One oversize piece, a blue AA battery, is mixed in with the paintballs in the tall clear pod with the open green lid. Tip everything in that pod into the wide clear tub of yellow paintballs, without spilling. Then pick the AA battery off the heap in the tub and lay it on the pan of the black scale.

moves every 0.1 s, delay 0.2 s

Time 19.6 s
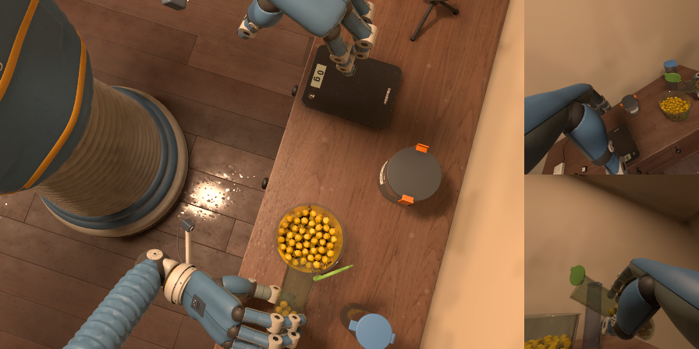C581 R511753221594531487520417448054t526532698i537612700m507612699r478614694e403681189 L512688337501600501405500531154t526517696i537333698m507332700r478331694e400553380

Rm501495500r501496499
hold
hold
hold
hold
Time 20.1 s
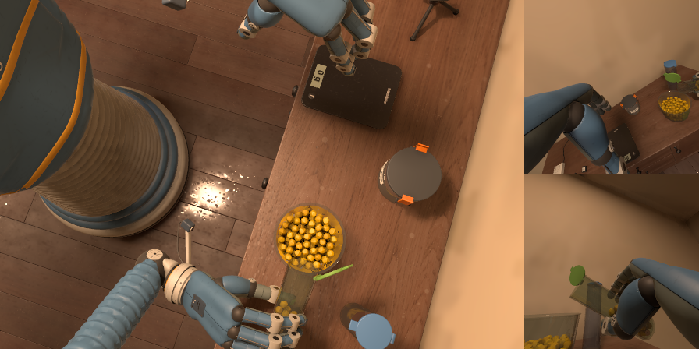C581 R511753221594531487520417448054t526532698i537612700m508612700r479614694e403681189 L512688337501600501405500531154t526517696i537333698m507332700r478331694e400553380

hold
hold
hold
hold
hold
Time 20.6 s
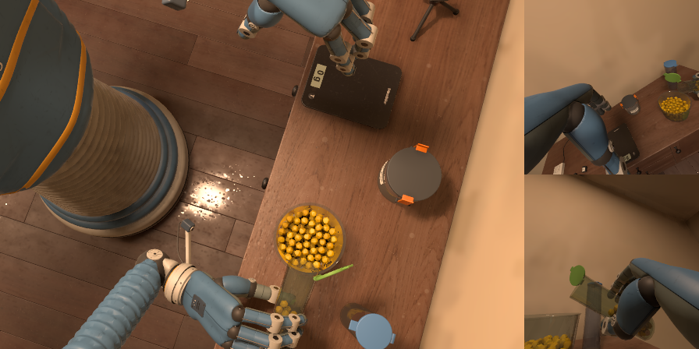C581 R511753221594531487520417448054t526532698i537612700m508612700r479614694e403681189 L512688337501600501405500531154t526517696i537333698m507332700r478331694e400553380

hold
hold
hold
hold
hold
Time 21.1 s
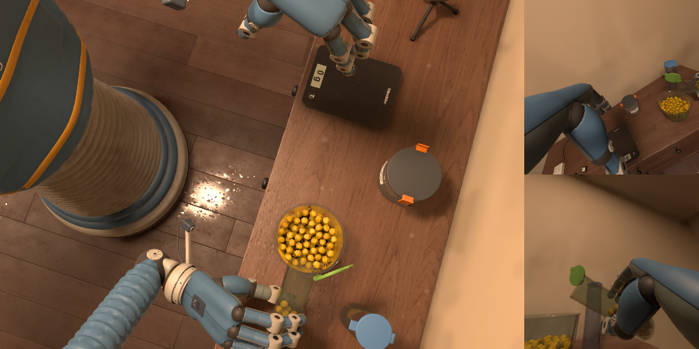C581 R511753221594531487520417448054t526532698i537612700m508612700r479614694e403681189 L512688337501600501405500531154t526517696i537333698m507332700r478331694e400553380

hold
hold
hold
hold
hold
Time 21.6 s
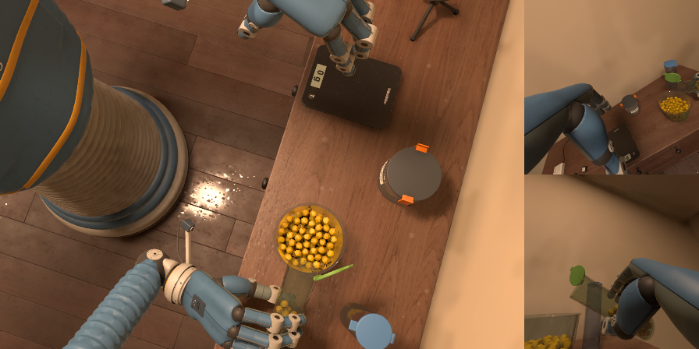C581 R511753221594531487520417448054t526532698i537612700m508612700r479614694e403681189 L512688337501600501405500531154t526517696i537333698m507332700r478331694e400553380

hold
hold
hold
hold
hold
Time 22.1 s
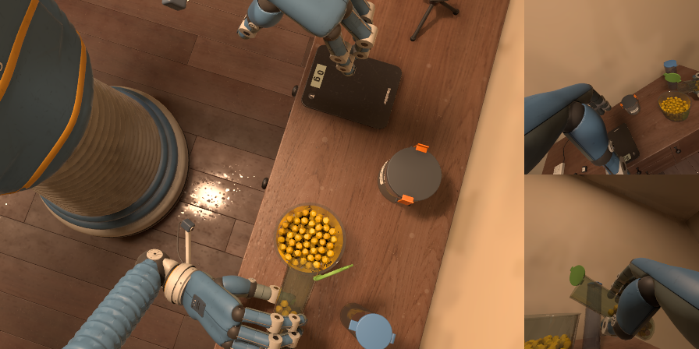C581 R511753221594531487520417448054t526532698i537612700m508612700r479614694e403681189 L512688337501600501405500531154t526517696i537333698m507332700r478331694e400553380

hold
hold
R499496502499501501500
R500496502498501501500
R500495503496500501500
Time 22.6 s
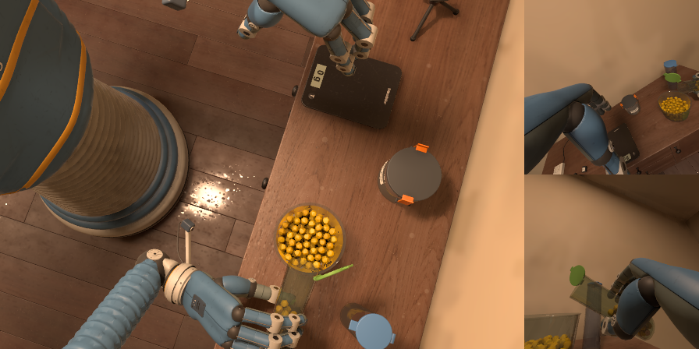C581 R511753221594531487520417448054t526532698i537612700m508612700r479614694e403681189 L512688337501600501405500531154t526517696i537333698m507332700r478331694e400553380

R500496502495500501500
R499496502495500502500
R499496502494500502500
R499495502493500502500
R500495502492500502500
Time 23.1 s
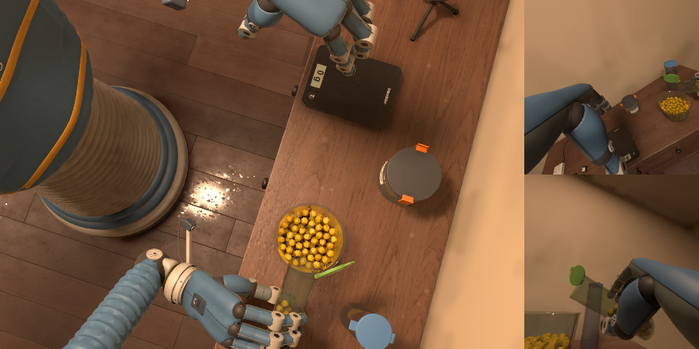C581 R511752221594532485521415453054t526532698i537612700m508612700r479614694e404680190 L512688337501600501405500531154t526517696i537333698m507332700r478331694e400553380

R500494502491500503500
R500494502491500503500
R499493502491500503500t501524495m500495498r500497499
R500492502491500503500
R500493503492500503500
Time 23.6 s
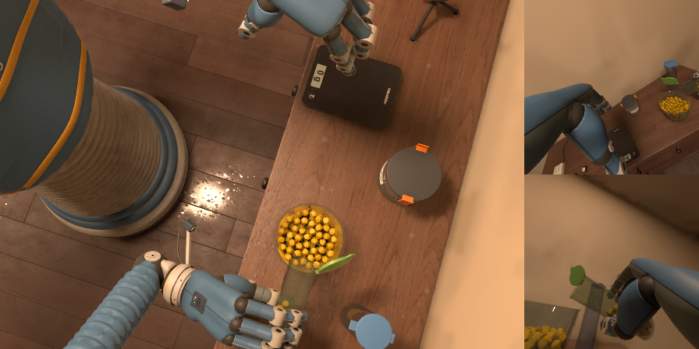C581 R511751221592533481525410464054t526532698i537612700m508612700r479614694e406676191 L512688337501600501405500531154t526517696i537333698m507332700r478331694e400553380

R500494503493500503500
R499495503494500502500
R499494503495500501500
R500495503495500501500
R500495503496500501500
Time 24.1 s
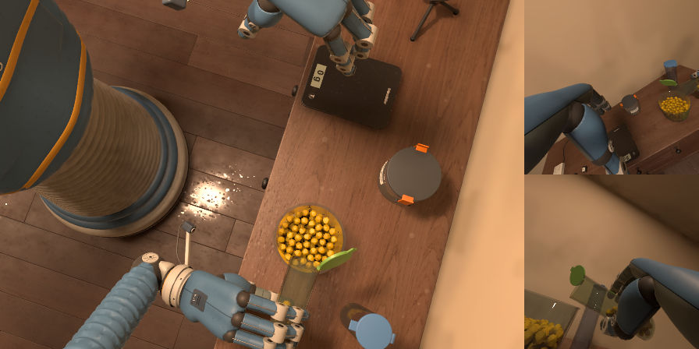C581 R511749221591534477528408474054t527532698i537612700m508612700r479614693e407672191 L512688337501600501405500531154t526517696i537333698m507332700r478331694e400553380

R500495502496500502500
R499495502496500502500
R499495501496500501500
R499496502496500501500
R500496502497500501500
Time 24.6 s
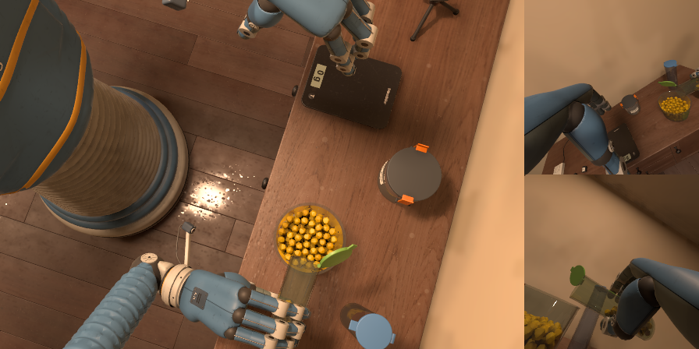C581 R512748222590535475530407480054t527532698i537612700m508612700r479614693e408669192 L512688337501600501405500531154t526517696i537333698m507332700r478331694e400553380

R500496502497500501500
R500495502497500501500
R499496502497500501500
R499495503497500501500
R500496503497500501500
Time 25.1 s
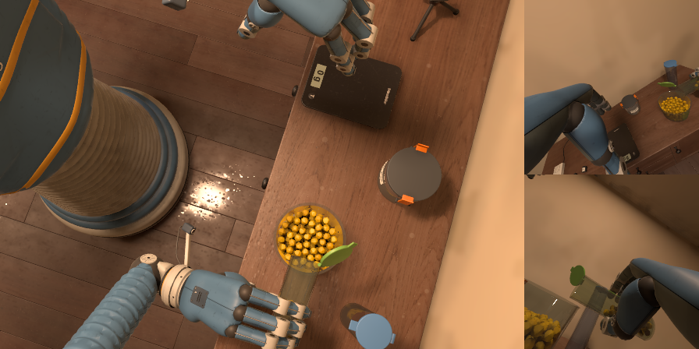C581 R512747222590535473532406485054t527532698i537612700m508612700r479614693e409668192 L512688337501600501405500531154t526517696i537333698m507332700r478331694e400553380

R500496503497500501500
R500496503497500501500e501500501
R500496502497500501500e500500500
R500496502497500501500
R499496502497500501500
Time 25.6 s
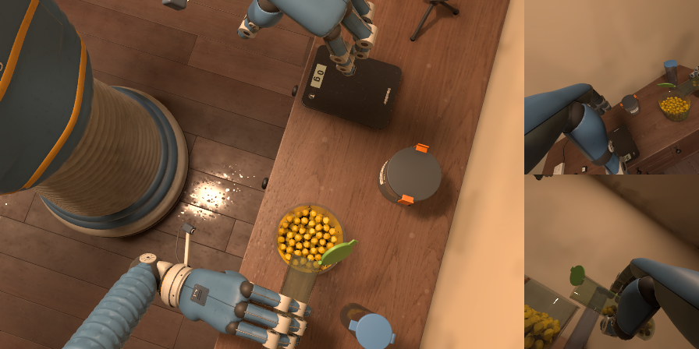C581 R512746223589535471533406489054t527532698i537612700m508612700r479614693e409666193 L512688337501600501405500531154t526517696i537333698m507332700r478331694e400553380

R499496502497499501500
R499496503497499501500
R500496503497500500500
R500496503497500500500
R500496503497500501500
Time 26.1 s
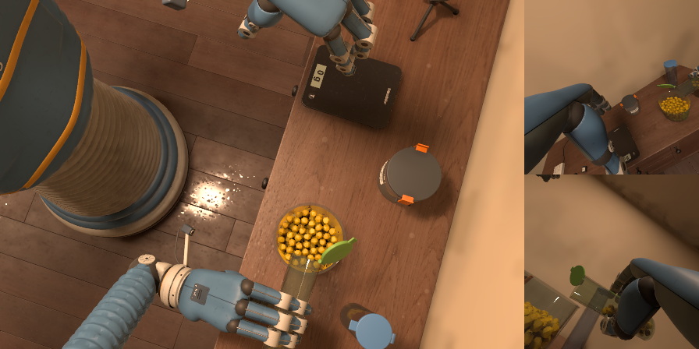C581 R512745223589535470535406493054t527532698i537612700m508612700r479614693e409664193 L512688337501600501405500531154t526517696i537333698m507332700r478331694e400553380

R500496503497500501500
R500496503497500501500
R499496502
R499496502498500501500
R499496502498500501500
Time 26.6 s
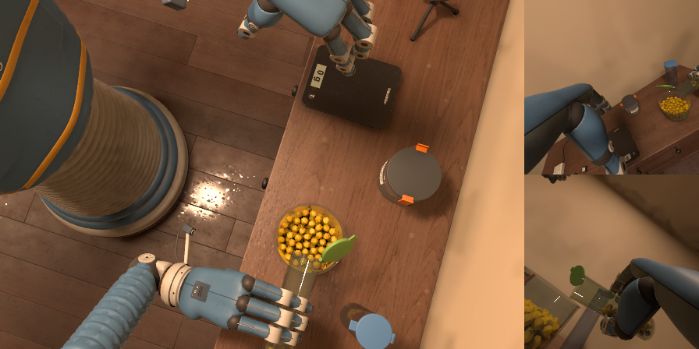C581 R512745224588535469536407497054t527532698i537612700m508612700r479614693e410663194 L512688337501600501405500531154t526517696i537333698m507332700r478331694e400553380

R499497503497500501500
R499497503497500501500
R499497503
R500496502498500501500
R500496502498500501500
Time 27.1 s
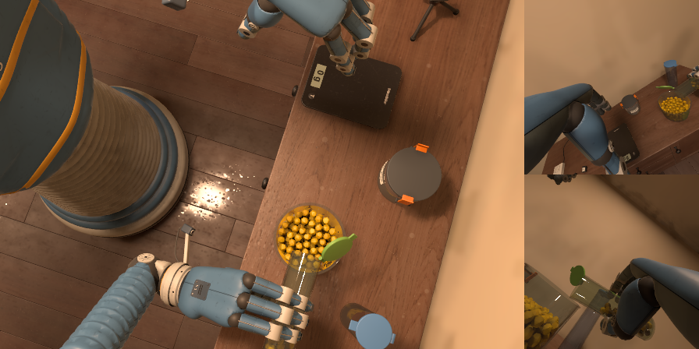C581 R512744224588535467537407501054t527532698i537612700m508612700r479614693e411662194 L512688337501600501405500531154t526517696i537333698m507332700r478331694e400553380

R500496502497500500500
R500496503498500500500
R500496503498500500500
R500496502498500501500
R500496502
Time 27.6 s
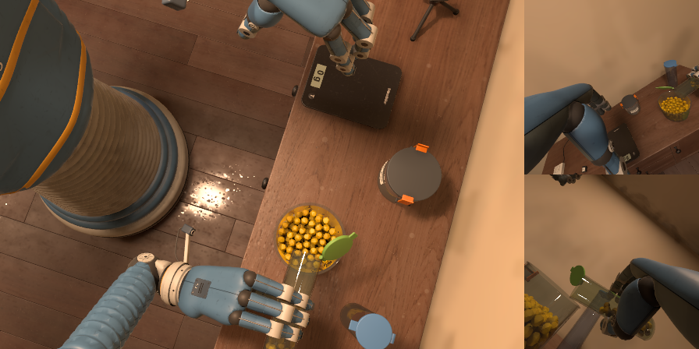C581 R513743225588534466537407503054t527532698i537612700m508612700r479614693e411661195 L512688337501600501405500531154t526517696i537333698m507332700r478331694e400553380

R500497502498500501500
R499497502
R499497502498500500500
hold
hold
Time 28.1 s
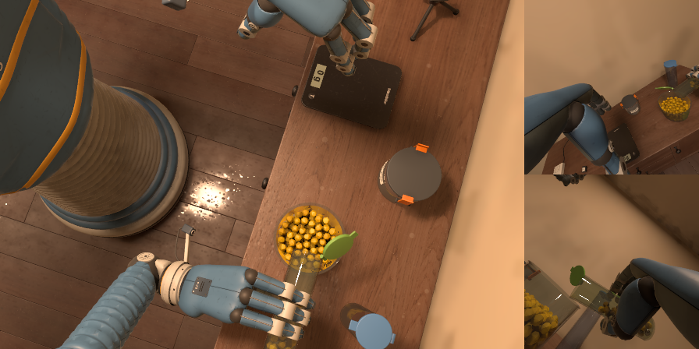C581 R513743225587534466539408506054t527532698i537612700m508612700r479614693e412659195 L512688337501600501405500531154t526517696i537333698m507332700r478331694e400553380

hold
hold
hold
hold
hold
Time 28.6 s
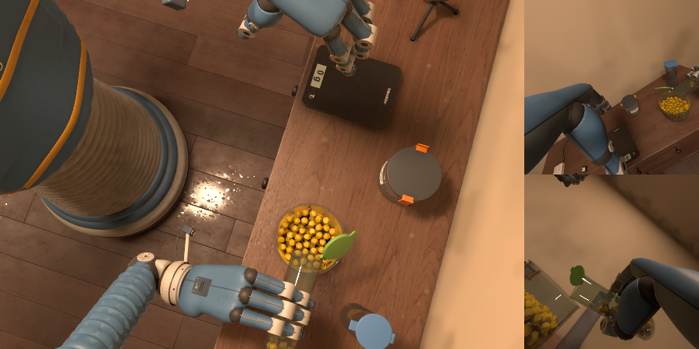C581 R513743225587534465538408506054t527532698i537612700m508612700r479614693e412659195 L512688337501600501405500531154t526517696i537333698m507332700r478331694e400553380

hold
hold
hold
hold
hold
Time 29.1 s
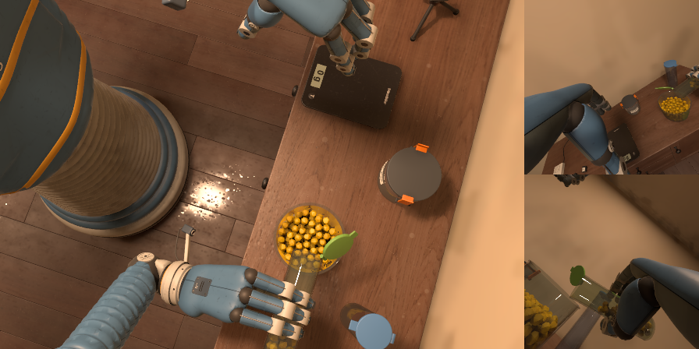C581 R513743225587534465538408506054t527532698i537612700m508612700r479614693e412659195 L512688337501600501405500531154t526517696i537333698m507332700r478331694e400553380

hold
hold
hold
hold
hold
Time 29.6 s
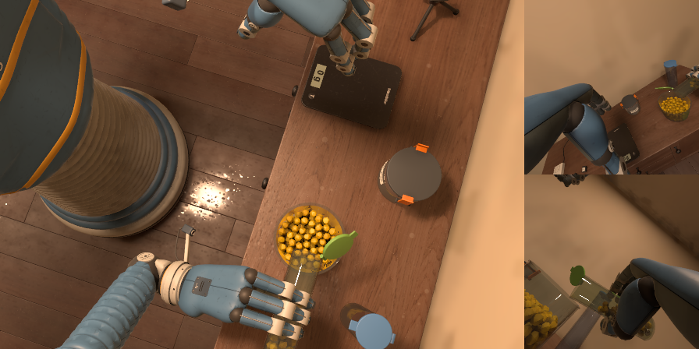C581 R513743225587534465538408506054t527532698i537612700m508612700r479614693e412659195 L512688337501600501405500531154t526517696i537333698m507332700r478331694e400553380

Rt501525495m500495498r500498500
hold
hold
hold
hold
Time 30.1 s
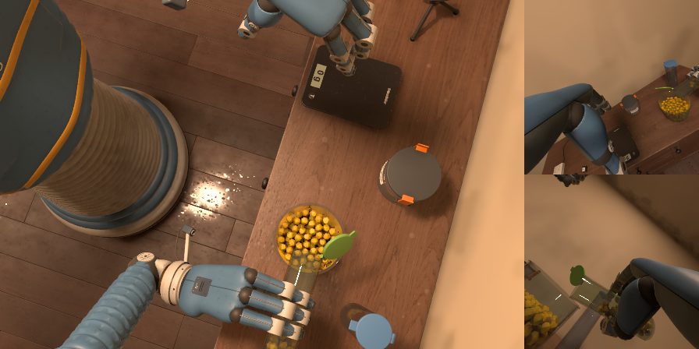C581 R513743225587534465538408506054t527532698i537612700m507612699r478614693e412659195 L512688337501600501405500531154t526517696i537333698m507332700r478331694e400553380

hold
hold
hold
hold
hold
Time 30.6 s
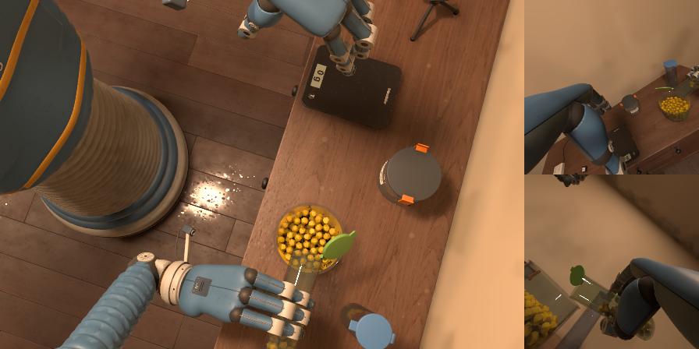C581 R513743225587534465538408506054t527532698i537612700m507612699r478614693e412659195 L512688337501600501405500531154t526517696i537333698m507332700r478331694e400553380

hold
hold
hold
hold
hold
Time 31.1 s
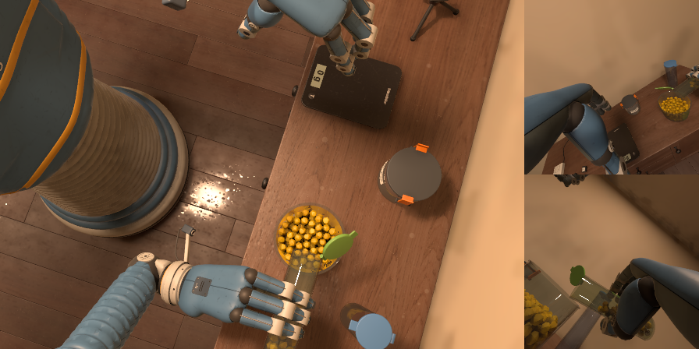C581 R513743225587534465538408506054t527532698i537612700m507612699r478614693e412659195 L512688337501600501405500531154t526517696i537333698m507332700r478331694e400553380

hold
hold
hold
hold
hold
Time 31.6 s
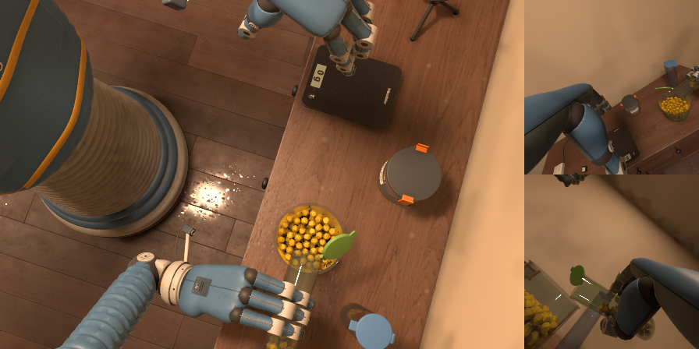C581 R513743225587534465538408506054t527532698i537612700m507612699r478614693e412659195 L512688337501600501405500531154t526517696i537333698m507332700r478331694e400553380

hold
hold
hold
hold
hold
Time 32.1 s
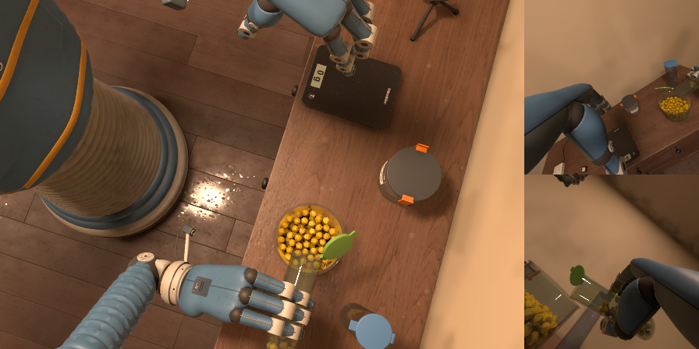C581 R513743225587534465538408506054t527532698i537612700m507612699r478614693e412659195 L512688337501600501405500531154t526517696i537333698m507332700r478331694e400553380

hold
hold
hold
hold
hold
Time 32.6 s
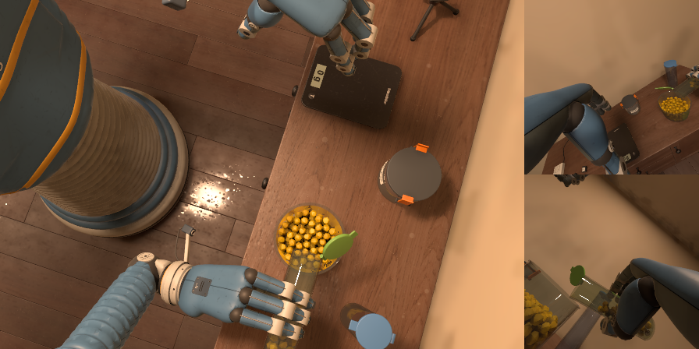C581 R513743225587534465538408506054t527532698i537612700m507612699r478614693e412659195 L512688337501600501405500531154t526517696i537333698m507332700r478331694e400553380

hold
R499499501
R498499501499499501500
R498499502498499501500
R498497502
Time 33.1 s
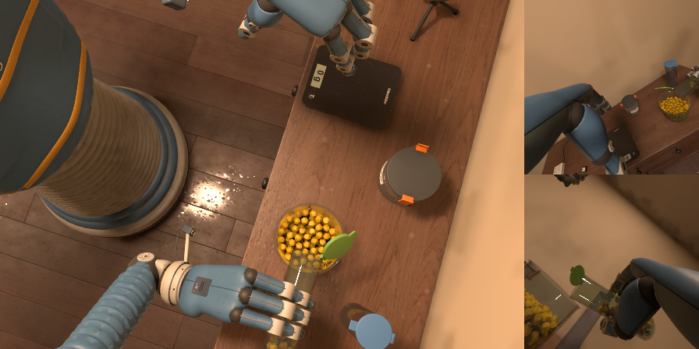C581 R513743225587534465538408506054t527532698i537612700m507612699r478614693e412659195 L512688337501600501405500531154t526517696i537333698m507332700r478331694e400553380

R499497503498500501500
R500496502
R500496503498500501500
R500496502498500500500
R499496503498500500500
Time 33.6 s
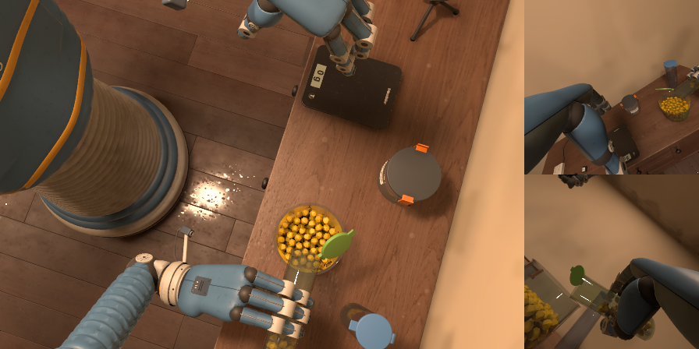C581 R513743225587534465540409509054t527532698i537612700m507612699r478614693e412658196 L512688337501600501405500531154t526517696i537333698m507332700r478331694e400553380

R499496502498500500500
R499496503498500501500
R500496503498500501500
R500497503498500501500
R499497502498500501500
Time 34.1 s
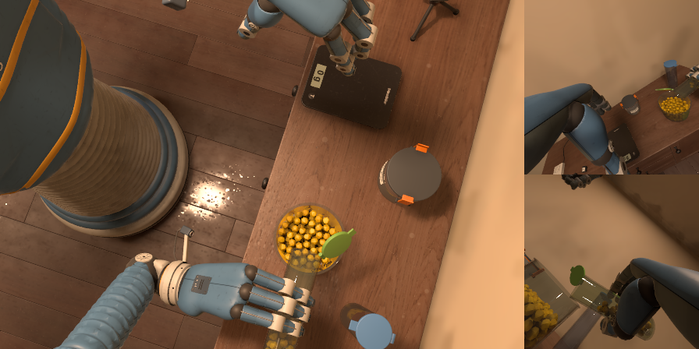C581 R513742226587534464540409512054t527532698i537612700m507612699r478614693e413657196 L512688337501600501405500531154t526517696i537333698m507332700r478331694e400553380

R499497502498500501500
R499497502498500500500
R499497503498500500500
R499497503497500500500
R499496503497500501500
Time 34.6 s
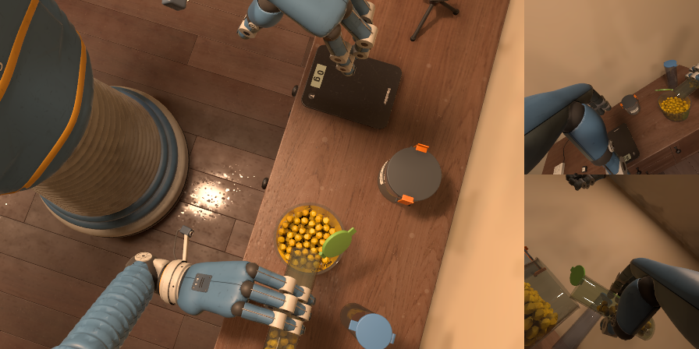C581 R513742226587534463541410514054t527532698i537612700m507612699r478614693e413656197 L512688337501600501405500531154t526517696i537333698m507332700r478331694e400553380

hold
R499496503498500501500
hold
R500496503498500501500
R500496503498500501500
